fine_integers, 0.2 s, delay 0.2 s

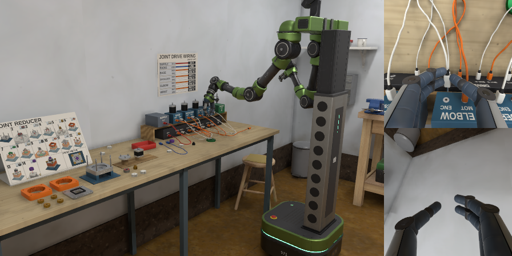R 492 -495 1170, 69 -41 -59, 34 91 -23, 25, tips 0 -21 145, 12 20 146, -12 20 146. L 666 256 950, 1 1 -100, 3 100 1, 6, tips 0 11 143, 12 -11 145, -12 -13 146. Base. Camera -945 2137 1443, 67 -71 -24, -73 -69 0
49211,-49461,117001,2702,22286,-4581,2458,0,-2148,14535,1152,2027,14649,-1151,2012,14633,66568,25612,95034,507,31339,122,585,0,1106,14321,1151,-1104,14533,-1152,-1274,14594,0,0,0

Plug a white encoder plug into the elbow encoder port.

49243,-49459,116982,2702,22288,-4583,2445,0,-2126,14529,1151,2026,14690,-1151,2021,14628,67381,25610,95018,853,31495,78,0,0,135,13903,1152,-318,14229,-1151,-273,14192,4,18,1
